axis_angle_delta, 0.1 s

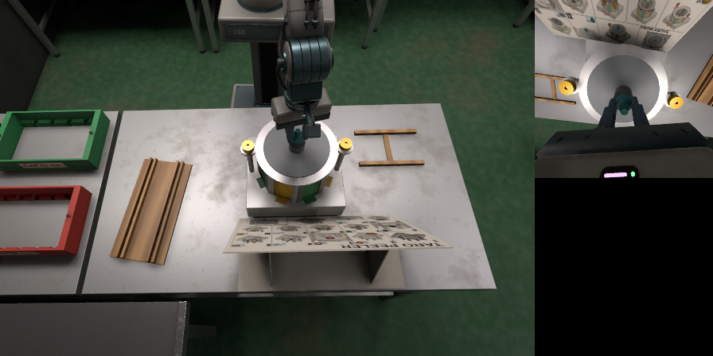R 593 115 240, 0 -1 -100, 30 -95 1, 25. Base. Camera 991 87 848, -43 -5 -90, -6 100 -3

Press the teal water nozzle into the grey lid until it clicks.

position: 0.0 0.0 -0.6; rotation: -0.52 -0.79 0.33 0.1; gripper: 0.0
